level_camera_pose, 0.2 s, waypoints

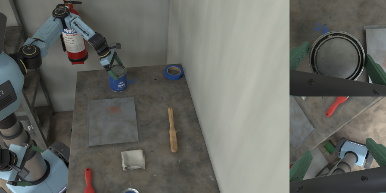R -412 914 537, 28 89 36, -26 43 -86, 110. L -161 1043 1210, 46 88 -7, -16 0 -99, 110. Camera 1158, -1 72 70, 100 1 0
R397728384528589536474543414110 L460761553546588493484500401110

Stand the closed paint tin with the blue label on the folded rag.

L461768552546588493484500401110
